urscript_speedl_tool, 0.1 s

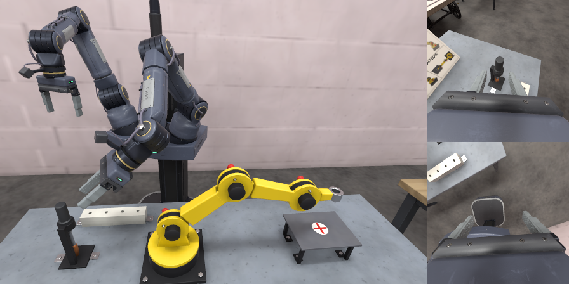R -516 284 759, 0 100 0, -97 0 23, 110. L -300 385 436, -71 62 -33, -41 1 91, 49. Base. Camera 593, 2 45 89, 100 -5 0

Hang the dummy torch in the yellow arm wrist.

speedl(in_tool([0.000, 0.000, 0.000, 0.00, 0.00, 0.00]), a=5) # right
rq_move(0) # right
speedl(in_tool([0.030, 0.009, 0.050, -0.11, -0.08, 0.06]), a=5) # left
rq_move(140) # left
set_base([0.000, 0.000, 0.00])
